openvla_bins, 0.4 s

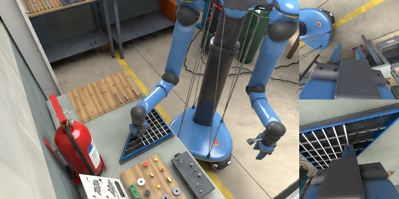R -60 206 1276, -1 62 79, -87 39 -32, 3. L 571 281 1166, 1 65 76, -10 76 -65, 46. Base. Camera 1154, -2 -65 -76

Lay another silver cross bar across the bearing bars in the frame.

127 131 134 122 131 126 0 128 128 128 128 128 128 126 128 128 128
